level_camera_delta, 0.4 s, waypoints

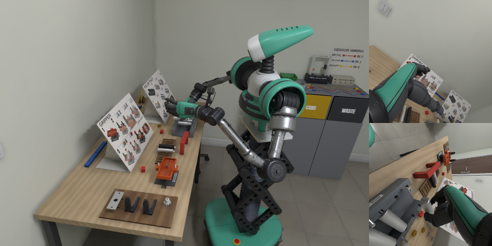R 4 729 1450, -57 80 18, -13 14 -98, 10, tips 15 29 124, 15 63 125, 7 45 63, -10 43 56, -22 42 51. L -9 460 1095, -25 10 96, 97 2 25, 96, tips 15 12 123, 21 -106 124, 4 -106 125, -13 -107 122, -28 -104 102. Base. Camera 1686, 1 47 88, 100 -3 0

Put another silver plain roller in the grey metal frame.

R518519523509502506490t501515495i502485495m500499500r499500500l500500500 L501500500500500500500 B500500500
